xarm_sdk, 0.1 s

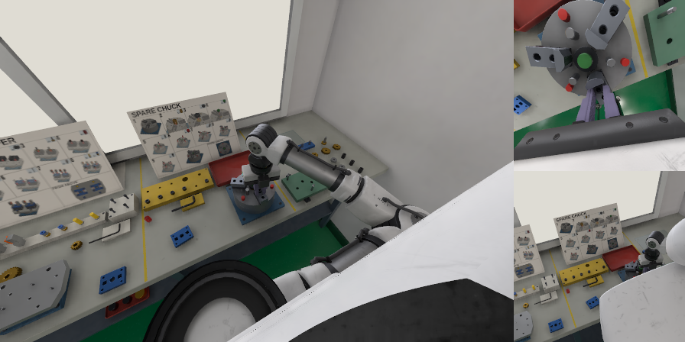R 548 -196 976, 0 0 -100, -22 -98 0, 15. Base. Head -26 49. Camera 240 -34 1475, 60 -29 -75, -44 -90 0
arm.set_servo_cartesian([548.1, -196.1, 975.6, -179.9, -0.1, -12.5])
arm.set_gripper_position(118)
base.move(0.0, 0.0, 0.0)
head.move(-25.8, 48.6)

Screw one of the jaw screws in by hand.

arm.set_servo_cartesian([548.6, -195.2, 975.6, -179.9, -0.1, -19.9])
arm.set_gripper_position(234)
base.move(-0.1, 0.1, 0.0)
